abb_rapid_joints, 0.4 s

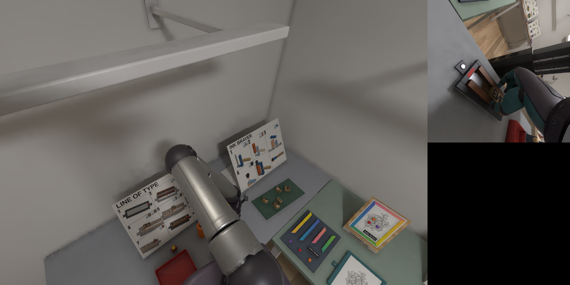R joints -6 84 -33 102 -137 -59 -78, 255 -99 40, -11 44 -89, -98 -22 1, 23, tips 15 21 124, 15 73 125, 6 43 73, -9 40 65, -21 39 58. Torso joints 871. Base. Camera 17 117 962, 65 -32 -69, -44 -90 0
MoveAbsJ [-6.2,83.9,-32.9,102.0,-136.9,-58.9,-78.0], vmax, fine, tool0;
g_MoveTo 22.6;
Set_thumb [15.1,20.7,124.2];
Set_index [14.9,73.3,125.4];
Set_middle [6.3,43.4,73.2];
Set_ring [-9.5,40.0,65.2];
Set_little [-21.3,38.7,58.4];
Set_torso [871.3];
Set_base [0.0,0.0,0.0];

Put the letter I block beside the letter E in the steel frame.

MoveAbsJ [-6.6,82.1,-33.7,103.6,-137.5,-59.5,-78.4], vmax, fine, tool0;
g_MoveTo 21.8;
Set_thumb [15.0,19.9,124.0];
Set_index [14.9,73.6,125.4];
Set_middle [6.6,43.3,73.6];
Set_little [-21.4,38.9,59.8];
Set_base [-0.2,-0.1,0.0];
